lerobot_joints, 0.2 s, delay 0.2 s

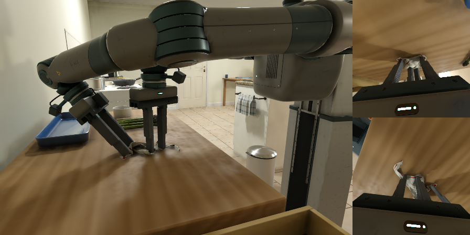R joints 93 -8 -100 81 -87 80 -38, 541 183 14, 2 0 -100, 80 60 1, 30. L joints 87 18 -101 54 115 -110 -144, 624 180 18, -60 2 -80, -3 -100 0, 58. Torso joints 677. Base. Camera 539 742 235, -10 -96 -24, -99 11 -2
{"right_j1.pos": 92.9, "right_j2.pos": -7.7, "right_j3.pos": -99.8, "right_j4.pos": 81.1, "right_j5.pos": -86.6, "right_j6.pos": 80.0, "right_j7.pos": -38.3, "right_grip.pos": 23, "left_j1.pos": 87.4, "left_j2.pos": 18.0, "left_j3.pos": -100.6, "left_j4.pos": 53.9, "left_j5.pos": 115.4, "left_j6.pos": -109.9, "left_j7.pos": -144.4, "left_grip.pos": 46, "t1.pos": 677.4, "forward.pos": 0.0, "left.pos": 0.0, "turn_left.pos": 0.0}

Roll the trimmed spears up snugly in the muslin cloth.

{"right_j1.pos": 92.3, "right_j2.pos": -7.6, "right_j3.pos": -99.7, "right_j4.pos": 81.5, "right_j5.pos": -86.6, "right_j6.pos": 80.1, "right_j7.pos": -47.4, "right_grip.pos": 27, "left_j1.pos": 87.9, "left_j2.pos": 20.2, "left_j3.pos": -100.2, "left_j4.pos": 58.8, "left_j5.pos": 113.4, "left_j6.pos": -105.6, "left_j7.pos": -142.3, "left_grip.pos": 49, "t1.pos": 676.7, "forward.pos": 0.1, "left.pos": 0.1, "turn_left.pos": 0.0}
